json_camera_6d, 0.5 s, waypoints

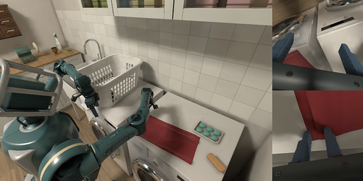R 81 180 1027, 5 81 59, -58 50 -64, 25. L -244 119 841, 17 79 59, -18 -57 80, 86. Camera 1614, -7 -81 -58
{"right": {"position": [0.081, 0.180, 1.027], "rotation": [0.810, 0.312, -0.496, -0.584, 0.502, -0.638], "gripper": 0.025}, "left": {"position": [-0.244, 0.119, 0.841], "rotation": [-0.969, 0.243, -0.048, -0.181, -0.566, 0.804], "gripper": 0.086}}

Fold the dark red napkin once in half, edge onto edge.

{"right": {"position": [0.083, 0.181, 1.031], "rotation": [0.811, 0.311, -0.496, -0.583, 0.501, -0.639], "gripper": 0.012}, "left": {"position": [-0.244, 0.119, 0.842], "rotation": [-0.969, 0.243, -0.048, -0.182, -0.566, 0.804], "gripper": 0.086}}
